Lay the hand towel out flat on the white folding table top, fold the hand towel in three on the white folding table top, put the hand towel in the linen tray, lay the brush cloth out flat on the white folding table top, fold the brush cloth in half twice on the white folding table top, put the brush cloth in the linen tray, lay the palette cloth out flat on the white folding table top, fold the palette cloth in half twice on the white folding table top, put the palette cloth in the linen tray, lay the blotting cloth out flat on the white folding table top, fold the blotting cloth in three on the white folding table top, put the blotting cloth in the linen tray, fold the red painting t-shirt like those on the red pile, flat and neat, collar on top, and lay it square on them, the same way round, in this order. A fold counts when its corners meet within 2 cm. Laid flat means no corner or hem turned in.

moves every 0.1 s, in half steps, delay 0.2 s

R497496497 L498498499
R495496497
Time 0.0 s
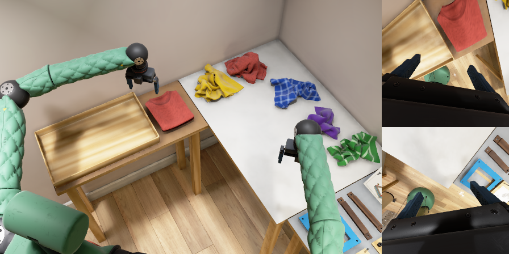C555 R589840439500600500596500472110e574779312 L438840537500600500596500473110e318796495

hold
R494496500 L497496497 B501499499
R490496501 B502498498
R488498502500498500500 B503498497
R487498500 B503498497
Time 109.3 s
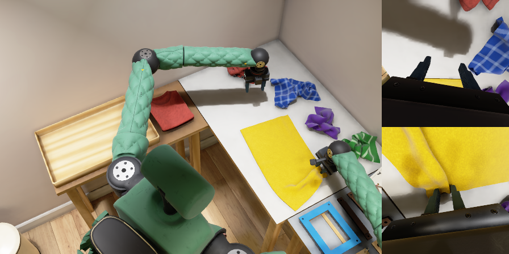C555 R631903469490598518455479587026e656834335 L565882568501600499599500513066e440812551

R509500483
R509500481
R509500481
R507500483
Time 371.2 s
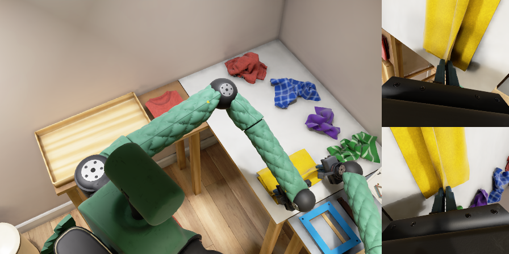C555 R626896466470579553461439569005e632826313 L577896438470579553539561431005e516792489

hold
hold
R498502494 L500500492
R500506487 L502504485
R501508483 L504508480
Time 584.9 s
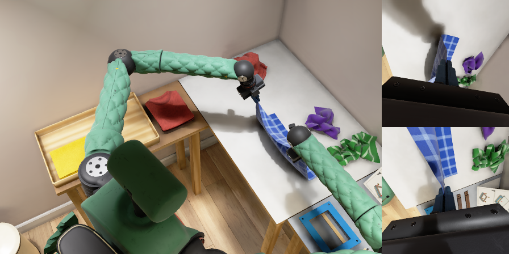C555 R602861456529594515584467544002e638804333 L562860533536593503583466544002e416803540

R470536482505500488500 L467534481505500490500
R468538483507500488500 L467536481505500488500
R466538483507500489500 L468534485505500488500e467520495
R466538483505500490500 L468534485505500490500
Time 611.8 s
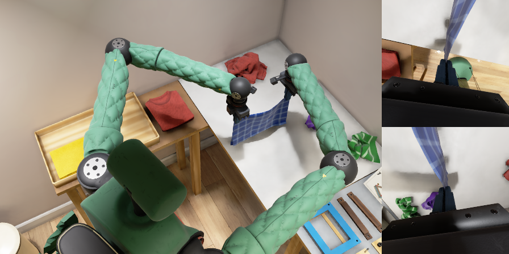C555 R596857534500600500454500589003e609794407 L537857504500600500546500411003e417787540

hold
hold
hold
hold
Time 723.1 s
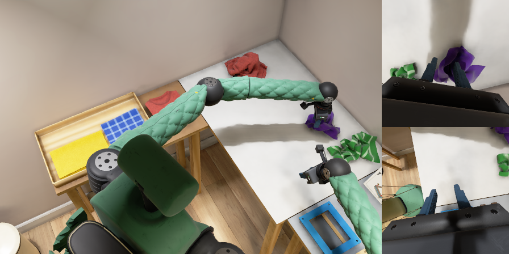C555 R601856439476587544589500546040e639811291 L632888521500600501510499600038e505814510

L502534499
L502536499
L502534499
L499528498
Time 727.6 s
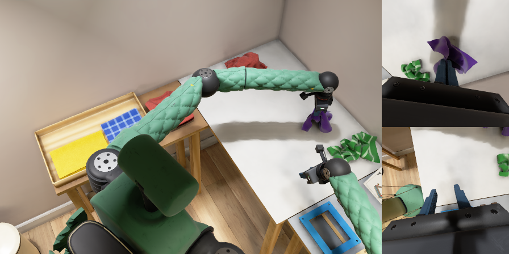C555 R601856440476587544589501546040e639811291 L628869522500600501517499599002e501806515

L461412495498518501500
L459414496500518500500
L455412495500520500500
L447414497500522500500
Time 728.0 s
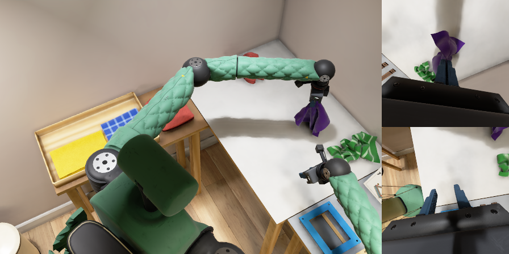C555 R601856439476587544589500546040e639811291 L620852521500600501529499596002e493798522

L443418496498522501500
L436426494498524501500
L428428490499526502500
L429434486501526502500
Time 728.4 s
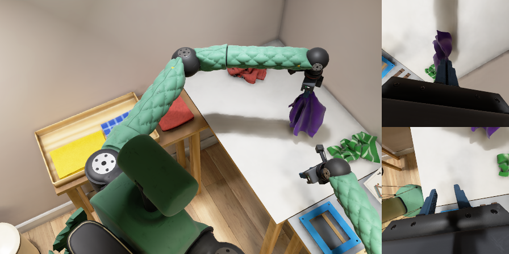C555 R601856439476587544589500546040e639811291 L609835520501600501544499590002e483789527

L431436485500524500500
L427436486498526501500
L426438491498526501500
L428440490500526500500e456476513
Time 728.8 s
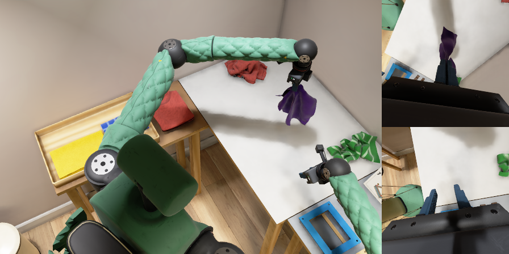C555 R601856439476587544589500546040e639811291 L594821518501600501560499580002e470783533

L428442488501526502500
L426444485499528502500
L427448480498532501500
L426450483500534500500
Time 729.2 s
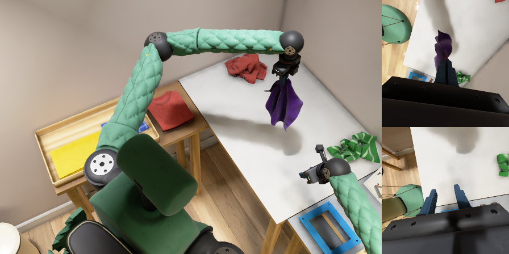C555 R601856440476587544589500546040e639810291 L580809516501600501575499566002e458777537

L435456484500532500500e460478506
L458472492498520501500
L482488497
hold
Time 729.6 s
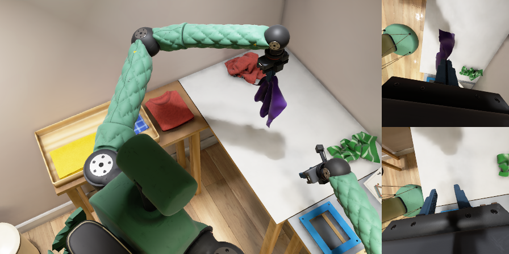C555 R601856440476587544589500546040e639811291 L566799512501600501588498547002e446773539

hold
hold
hold
hold
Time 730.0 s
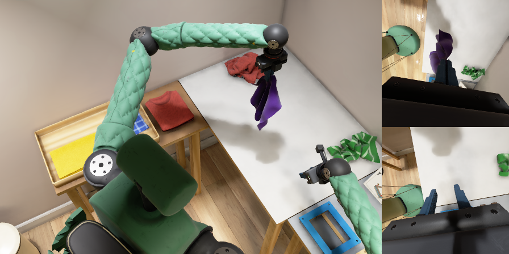C555 R602856440476587544589501546040e639811291 L566799512501600500588499547002e444772539

L496498499500502500500
hold
hold
hold
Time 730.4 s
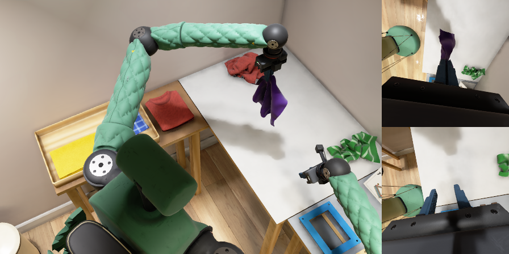C555 R601856440476587544589500546040e639810291 L565799512501600500589499546002e444772539

hold
L496496499
hold
hold
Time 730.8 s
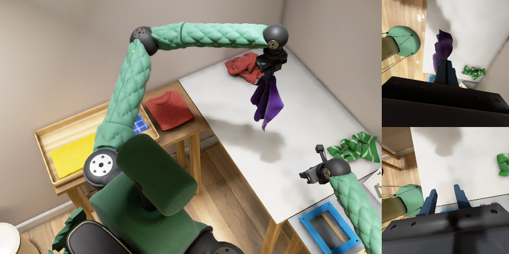C555 R601856440476587544589501546040e639810291 L565799512501600500589499546002e444772539

hold
hold
hold
hold
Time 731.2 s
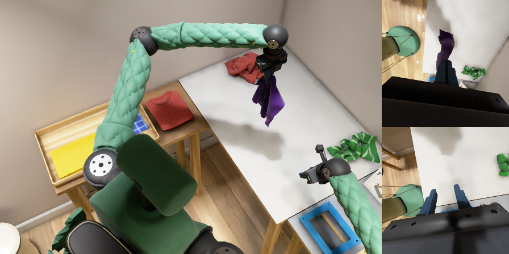C555 R601856439476587544589500546040e639810291 L565799512501600500589499546002e444772539

R486494515512500507500
R476492530524500511500
R474494537529500514500
R474494537530500516500
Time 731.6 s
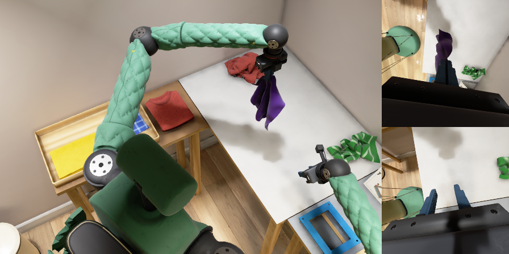C555 R600856442474583549589501546040e639811291 L565799512501600500589499546002e444772539

R474494537530500516500
R474494539530502516500
R474494539529502514500
R472494538530500516500
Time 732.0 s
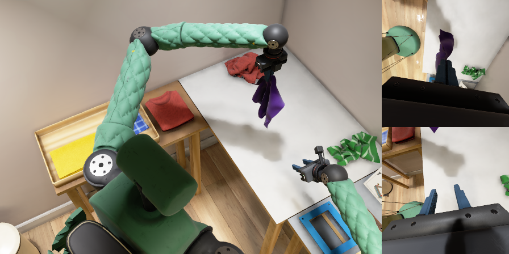C555 R595855450465567565588501547040e638816289 L565799512501600500589499546002e444772539

R472494538530500516500
R474496537532500515500
R474494537532500515500
R477492534527500515500e495548525
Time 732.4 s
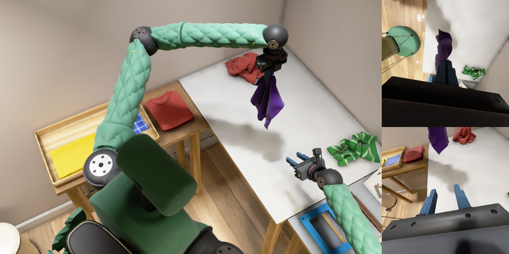C555 R590855458459547578589501546040e637823291 L565799512501600500589499546002e444772539

R484494522517502507500 Le510500497
R492494509507502502500
hold
hold
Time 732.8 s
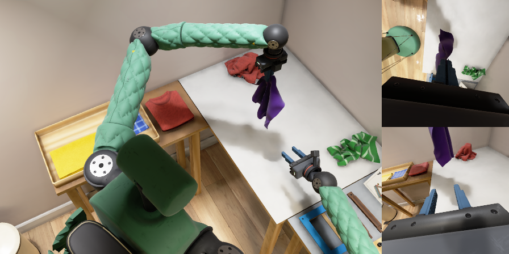C555 R587854464456531584589500546040e636831294 L565800512500600500589499546002e444772539

R496498499
hold
hold
R494498500
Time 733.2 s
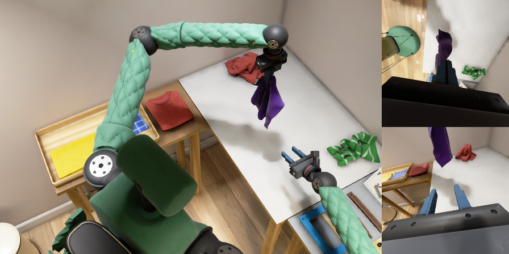C555 R587854464456531584589500546040e636831293 L565799512501600500589499546002e444771539

R494498500
hold
hold
hold
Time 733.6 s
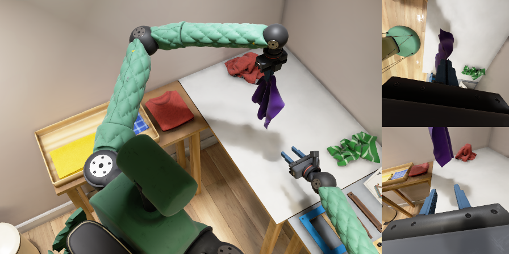C555 R586854464456531584589500546040e636831293 L565799512501600500589499546002e444771539

hold
hold
hold
hold
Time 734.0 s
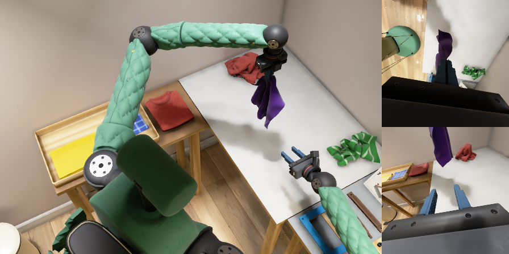C555 R586854464456531584589500546040e636831293 L565799512501600500589499546002e444771539

hold
hold
hold
hold
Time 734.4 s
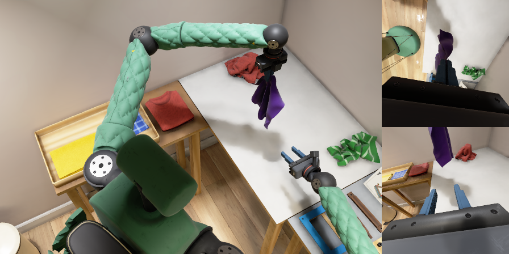C555 R586854464456531584589500546040e636831293 L565799512501600500589499546002e444771539

hold
hold
hold
hold
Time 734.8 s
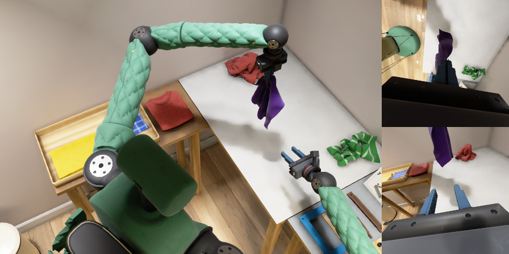C555 R586854464456531584589500546040e636831293 L565799512501600500589499546002e444771539

L496478499
L496460499e510468493
L498452499e507448488
L498452499
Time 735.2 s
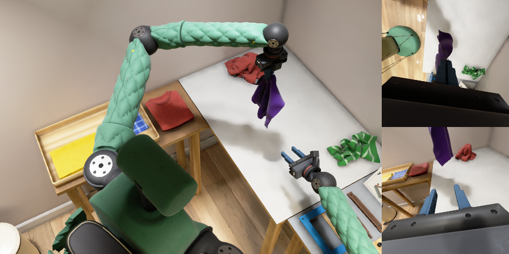C555 R586854464456531584589500546040e636831293 L565797512501600500589499546002e444771539

L498452499
L498452499
L496452501e514476492
L494454502e509466489
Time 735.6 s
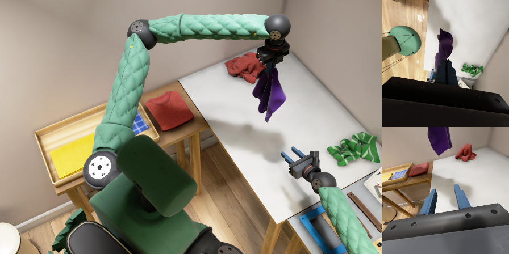C555 R586854463456531584589500546040e636831293 L565787512501600500589499546002e444762537

L494470502
L496486499
hold
hold
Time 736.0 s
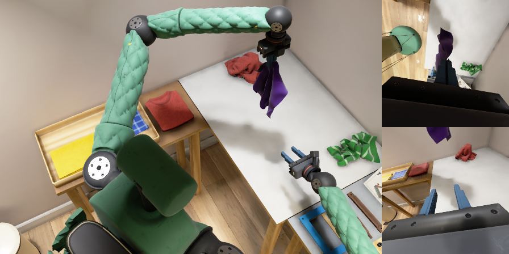C555 R586854464456531584589500546040e636831294 L565780512501600500589499546002e444755535

hold
hold
hold
hold
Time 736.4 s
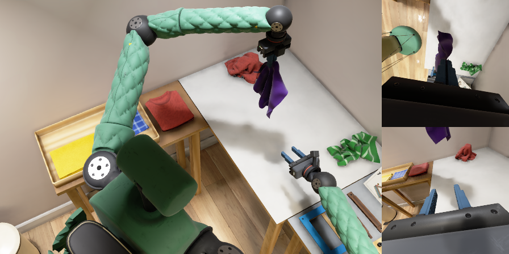C555 R586854464456531584589500546040e636831294 L565780512501600500589499546002e444755535

hold
hold
hold
hold
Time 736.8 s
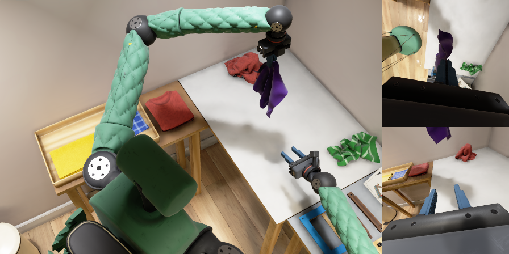C555 R586854464456531584589500546040e636831293 L565780512501600500589499546002e444755535

hold
hold
hold
hold
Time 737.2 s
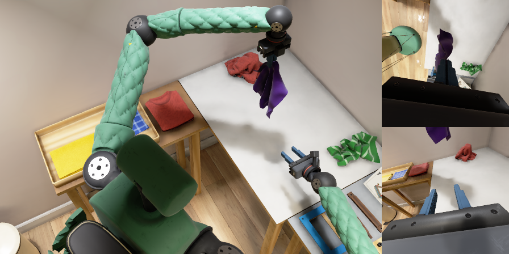C555 R586854464456531584589500546040e636831293 L565780512501600500589499546002e444755535

hold
hold
R492492507502508499500
R485486513506514500500
R479480515508516500503e501512518
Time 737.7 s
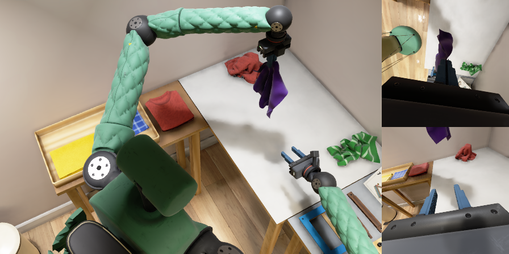C555 R586854464457531585589500545040e636831293 L565780512501600500589499546002e444755535

R477480515506516500500
R477480515509518502500
R478480517509520502494e472590519
R477480520511522501500e464604526
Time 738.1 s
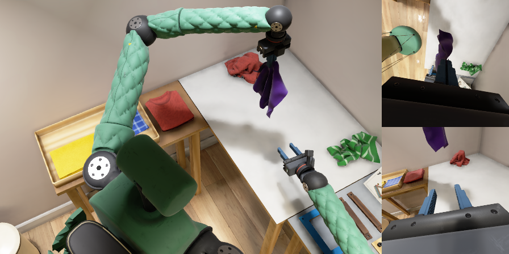C555 R583851467467526591594498535043e636833295 L565780512501600500589499546002e444755535

R475474522513526500500
R473474523513530502504
R474472525513530502490e426640554
R472472525513530500500
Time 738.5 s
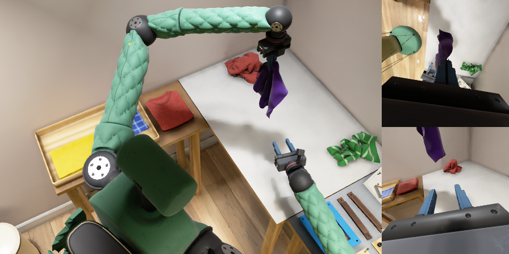C555 R579846471482519597598497518043e628854299 L565780512501600500589499546002e444755535

R471474523513530500500
R469474522515530500500
R469472522515530500500
R470472524513528500500
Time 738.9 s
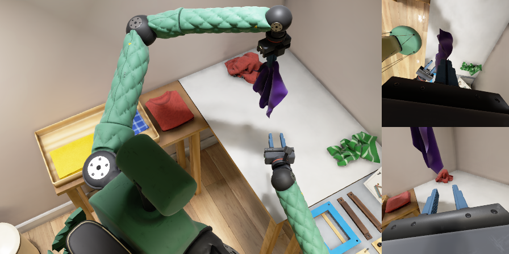C555 R574841476503510599600498497033e611882310 L565780512501600500589499546002e444755535

R470474524513528500500e404582583
R478480517509520502504
L498498499
hold
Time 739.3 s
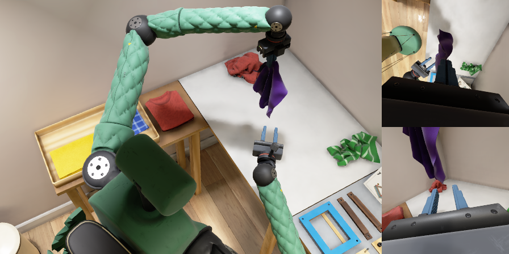C555 R568836481523501597597500477033e591902326 L565780512501600500589499546002e444755535

R499498496499500498497
hold
hold
hold
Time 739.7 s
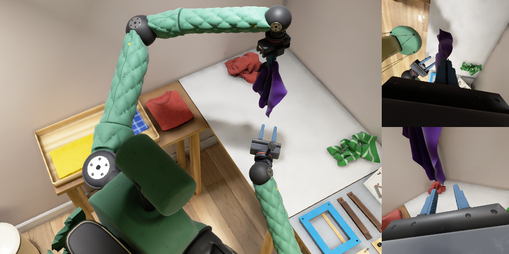C555 R568836481525500597597500475035e587905329 L565780512501600500589499546002e444755535

hold
hold
hold
hold
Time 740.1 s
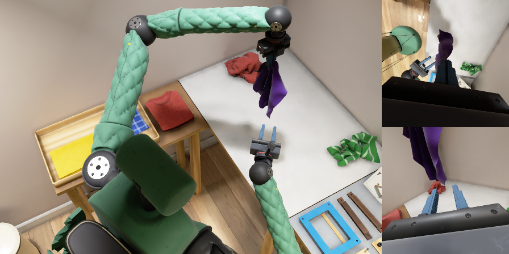C555 R568836481525500597597500475034e588905329 L565780512501600500589499546002e444755535

R499496498
hold
hold
hold
R499498496
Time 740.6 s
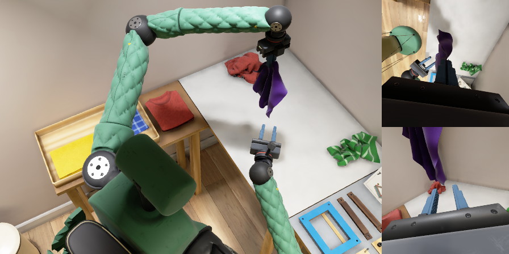C555 R568836481525500597597500475034e588905329 L565780512501600500589499546002e444755535

hold
hold
hold
Re521484500
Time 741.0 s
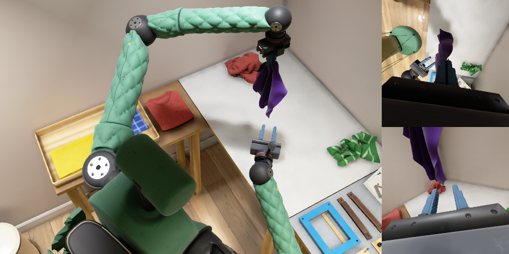C555 R568836481525500597597500475034e588905329 L565780512501600500589499546002e444755535

Re549464496
Re565448495
Re568442496
Re566440499
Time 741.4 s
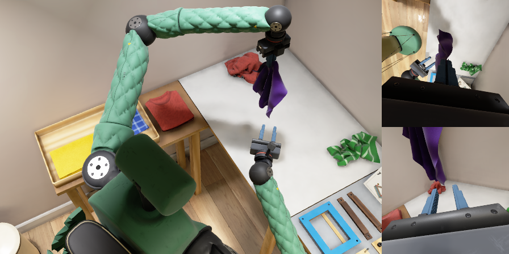C555 R568836481525500597597500475034e592902328 L565780512501600500589499546002e444755535

Re565438499
R498496499e563436502
Re557436504
Re556436504
